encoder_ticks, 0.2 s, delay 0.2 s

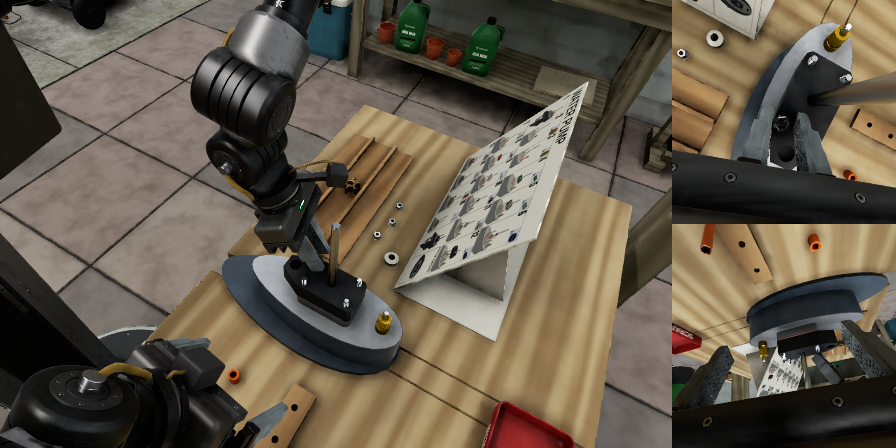R joints 61 22 -59 117 -82 -24 96, 466 -7 992, 17 56 -81, -96 29 0, 110. L joints 101 25 -125 129 -67 -35 16, 480 212 949, 44 3 -90, 8 -100 1, 22. Torso joints 795. Base. Camera 602 -128 1468, -18 61 -77, 94 34 5
2742,2295,1377,3378,1118,1779,3139,110,3201,2327,627,3519,1291,1646,2232,22,795,0,0,2048

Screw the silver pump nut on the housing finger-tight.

2744,2293,1377,3378,1117,1779,3141,110,3218,2245,605,3498,1229,1704,2487,22,794,0,0,2048
